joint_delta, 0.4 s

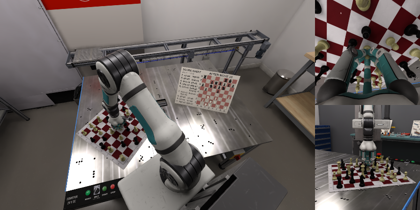R joints -9 46 108 0 26 -73, 550 77 49, 0 0 -100, 14 99 0, 8, tips 0 -12 146, 10 -3 147, 7 9 147, -7 10 146, -12 -4 146. Torso joints 762. Base. Camera 4 143 902, 50 -36 -78, -58 -81 0

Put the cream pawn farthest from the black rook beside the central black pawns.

R500509496500495500502t500499500i501500500m500501500r499502500l499500500 B500500500
